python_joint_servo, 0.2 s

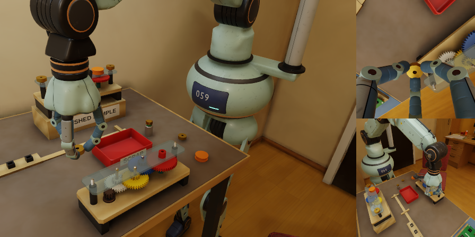R joints -3 53 62 0 60 -95, 639 30 126, -1 0 -100, -15 99 0, 20, tips 0 -19 146, 15 8 146, -15 8 146. Torso joints 304. Base. Camera 902 434 452, -73 -49 -48, -60 80 10
arm.servo_j([-0.047, 0.917, 1.078, -0.008, 1.052, -1.667])
arm.gripper.move(0.020)
arm.move_thumb(0.000, -0.019, 0.146)
arm.move_index(0.015, 0.008, 0.146)
arm.move_middle(-0.015, 0.008, 0.146)
torso.move(0.304)
base.move(0.000, 0.000, 0.000)

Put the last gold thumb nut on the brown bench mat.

arm.servo_j([-0.018, 0.915, 1.122, -0.011, 1.016, -1.267])
arm.gripper.move(0.005)
arm.move_thumb(0.000, -0.007, 0.141)
arm.move_index(0.005, 0.000, 0.140)
arm.move_middle(-0.004, 0.000, 0.140)
